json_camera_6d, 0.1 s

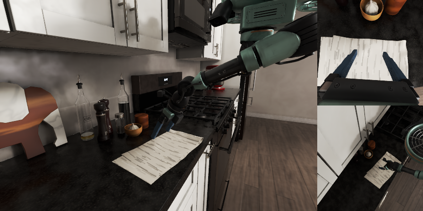R 11 115 637, -35 74 58, 69 -21 69, 80. Camera 1246, -3 -97 -24
{"arm": {"position": [0.011, 0.115, 0.637], "rotation": [-0.628, -0.642, 0.439, 0.693, -0.207, 0.690], "gripper": 0.080}}

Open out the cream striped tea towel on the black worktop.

{"arm": {"position": [0.012, 0.121, 0.627], "rotation": [-0.649, -0.617, 0.444, 0.675, -0.199, 0.711], "gripper": 0.080}}
